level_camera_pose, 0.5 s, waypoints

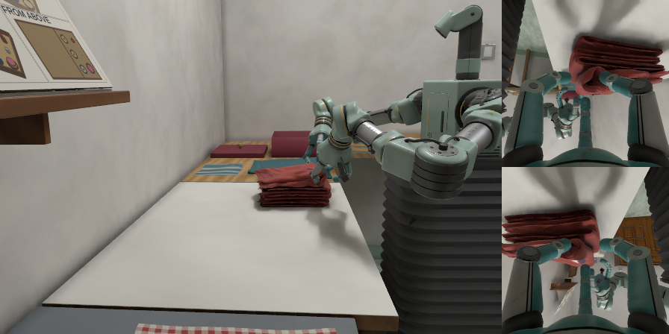R 223 271 1391, -17 71 -68, 76 -35 -55, 50, tips 0 -33 146, 28 16 147, -28 16 147. L 209 263 1204, -11 71 69, -80 35 -49, 49, tips 0 33 147, 28 -16 147, -28 -16 147. Base. Camera 368, 0 20 98, 100 2 0
R556568598483571432576465445050t500500500i500500500m500500500 L552566551489571569420535451049t500500500i500500500m500500500 B500500500

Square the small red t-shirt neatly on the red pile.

R556568588482570431575464444050 L555567562488571570421535450050
